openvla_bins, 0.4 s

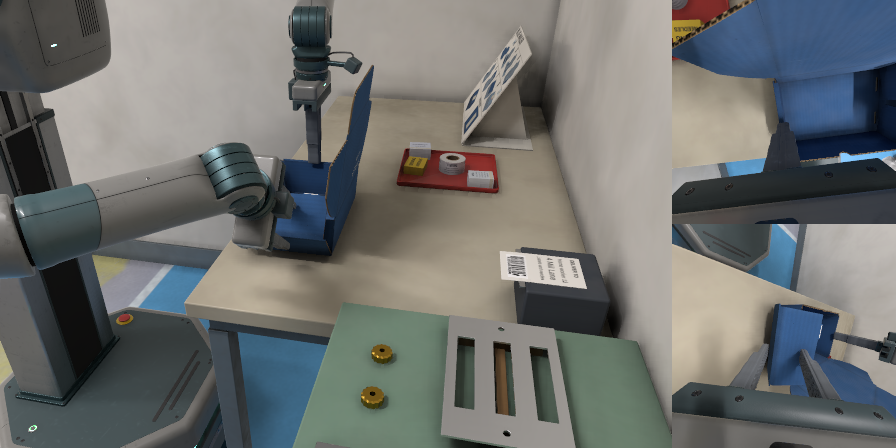R -86 0 912, 16 21 96, 14 -97 19, 58. L -44 -140 1138, 1 87 50, -20 49 -85, 0. Base. Camera 1313, -1 -87 -50

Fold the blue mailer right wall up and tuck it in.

131 117 139 113 127 130 107 128 128 128 128 128 128 0 128 128 128
